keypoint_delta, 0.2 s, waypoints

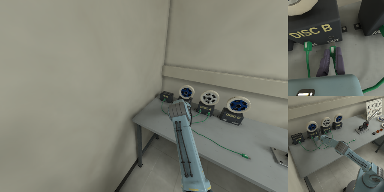R 417 580 780, 47 54 70, 83 0 -56, 15. Base. Camera 626, 0 50 87, 100 0 0

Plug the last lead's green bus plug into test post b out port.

R501500502512500491488500507 B500500500
